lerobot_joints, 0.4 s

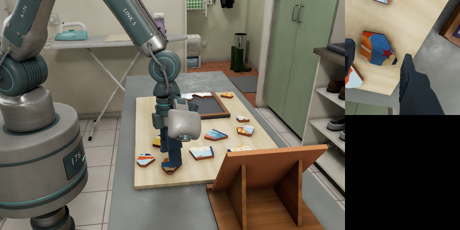R joints 13 29 116 -19 29 158, 522 -156 915, 9 -18 -98, 40 -89 20, 71. Torso joints 178. Base. Camera 599 -777 1355, -11 89 -44, 99 12 -2
{"j1.pos": 13.3, "j2.pos": 28.7, "j3.pos": 115.8, "j4.pos": -18.7, "j5.pos": 29.0, "j6.pos": 158.2, "grip.pos": 79, "t1.pos": 178.2, "forward.pos": 0.0, "left.pos": 0.0, "turn_left.pos": 0.0}

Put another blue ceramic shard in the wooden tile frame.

{"j1.pos": 13.2, "j2.pos": 31.0, "j3.pos": 116.3, "j4.pos": -20.5, "j5.pos": 26.3, "j6.pos": 160.4, "grip.pos": 79, "t1.pos": 178.2, "forward.pos": 0.0, "left.pos": 0.1, "turn_left.pos": 0.0}
